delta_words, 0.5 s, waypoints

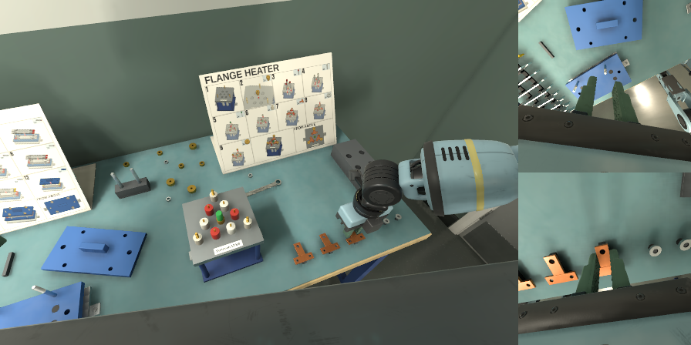R 244 591 291, 1 100 0, 94 -1 34, 17. L -431 362 166, 0 100 0, 91 0 -42, 25. Base. Head -7 50. Camera 612, 0 77 64, 100 0 0

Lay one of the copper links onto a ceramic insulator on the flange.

R left 38 up 98 away 3 tipaway 0 close 17 L right 0 B500500500
